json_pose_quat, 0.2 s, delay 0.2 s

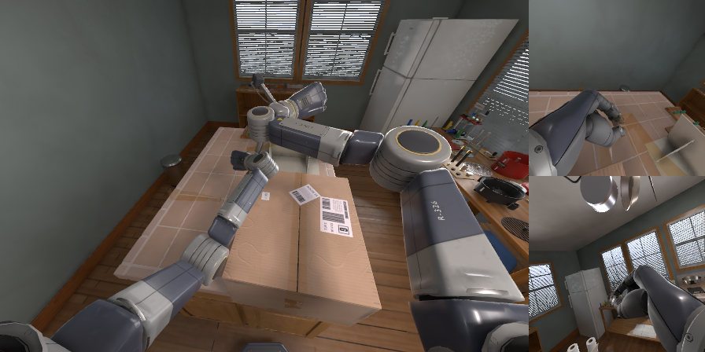R 702 -151 1494, 89 -36 -29, -15 -81 57, 0, tips 18 46 121, 16 55 124, 7 45 62, -10 43 56, -22 42 51. L 749 84 1227, 81 -12 -58, -18 -98 -4, 4, tips 14 -31 124, 21 -50 125, 7 -51 124, -13 -51 121, -27 -49 109. Base. Head 0 41. Camera 120 1 1671, 75 0 -66, 0 -100 0
{"right": {"position": [0.702, -0.151, 1.494], "rotation": [0.292, 0.797, 0.098, 0.520], "gripper": 0.000, "thumb": [0.018, 0.046, 0.121], "index": [0.016, 0.055, 0.124], "middle": [0.007, 0.045, 0.062], "ring": [-0.010, 0.043, 0.056], "little": [-0.022, 0.042, 0.051]}, "left": {"position": [0.749, 0.084, 1.227], "rotation": [0.024, 0.883, -0.090, 0.459], "gripper": 0.004, "thumb": [0.014, -0.031, 0.124], "index": [0.021, -0.050, 0.125], "middle": [0.007, -0.051, 0.124], "ring": [-0.013, -0.051, 0.121], "little": [-0.027, -0.049, 0.109]}, "base": [0.000, 0.000, 0.000], "head": [0.001, 0.721]}

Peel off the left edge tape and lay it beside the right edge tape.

{"right": {"position": [0.711, -0.102, 1.449], "rotation": [0.251, 0.821, 0.061, 0.509], "thumb": [0.017, 0.084, 0.093], "index": [0.028, 0.006, 0.084], "ring": [-0.010, 0.043, 0.055], "little": [-0.021, 0.041, 0.051]}, "left": {"position": [0.759, 0.136, 1.201], "rotation": [0.170, 0.880, -0.008, 0.442], "gripper": 0.000, "thumb": [0.025, -0.086, 0.087], "index": [0.018, -0.022, 0.108], "middle": [0.005, -0.037, 0.116], "ring": [-0.011, -0.044, 0.118]}, "head": [0.001, 0.720]}
